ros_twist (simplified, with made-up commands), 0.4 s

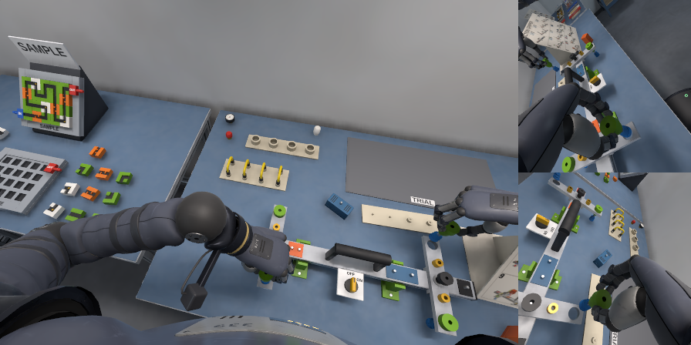R 353 -392 175, 1 0 -100, 37 93 0, 22, tips 16 27 124, 24 63 125, 6 65 125, -10 43 56, -22 42 51. L 223 3 161, 0 0 -100, 11 99 0, 23, tips 16 -27 124, 24 -65 126, 6 -64 125, -10 -43 56, -22 -42 51. Base. Head 6 57. Camera 118 7 690, 54 6 -84, 10 -99 0

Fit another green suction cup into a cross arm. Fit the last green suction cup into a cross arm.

right_twist: {linear: {x: -0.010, y: -0.014, z: -0.043}, angular: {x: 0.00, y: 0.00, z: 0.00}}
right_gripper: {position: 0.007}
right_thumb: {thumb_x: -0.004, thumb_y: -0.014, thumb_z: 0.005}
right_index: {index_x: 0.000, index_y: 0.009, index_z: 0.002}
right_middle: {middle_x: 0.000, middle_y: 0.007, middle_z: 0.002}
right_ring: {ring_x: 0.000, ring_y: 0.000, ring_z: 0.000}
right_little: {little_x: 0.000, little_y: 0.000, little_z: 0.000}
left_twist: {linear: {x: -0.002, y: 0.002, z: -0.005}, angular: {x: 0.00, y: 0.00, z: 0.00}}
left_gripper: {position: 0.008}
left_thumb: {thumb_x: 0.000, thumb_y: 0.000, thumb_z: 0.000}
left_index: {index_x: 0.000, index_y: 0.000, index_z: 0.000}
left_middle: {middle_x: 0.000, middle_y: 0.000, middle_z: 0.000}
left_ring: {ring_x: 0.000, ring_y: 0.000, ring_z: 0.000}
left_little: {little_x: 0.000, little_y: 0.000, little_z: 0.000}
cmd_vel: {linear: {x: 0.000, y: 0.000}, angular: {z: 0.000}}
head: {pan: 0.00, tilt: 0.00}
